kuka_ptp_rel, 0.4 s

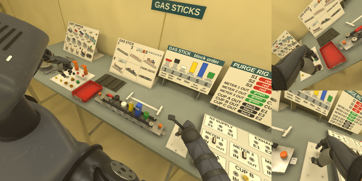R joints 36 76 -51 120 40 -51 73, 516 -325 896, 16 22 -96, 97 -24 10, 20, tips 15 22 124, 16 71 125, 6 44 74, -10 40 66, -22 39 59. L joints 79 102 -69 133 78 -65 36, 400 390 1035, 0 0 -100, -100 -1 0, 8, tips 15 -30 124, 15 -64 125, 6 -43 74, -10 -40 66, -22 -39 59. Torso joints 677. Base. Camera 32 -277 1520, 67 34 -66, 52 -85 8

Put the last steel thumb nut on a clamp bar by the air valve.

R: PTP_REL {A1 6.42, A2 -4.68, A3 -2.04, A4 -7.27, A5 6.42, A6 -9.29, A7 -20.23}
L: PTP_REL {A1 0.02, A2 0.12, A3 0.00, A4 0.08, A5 0.04, A6 0.04, A7 -0.02}
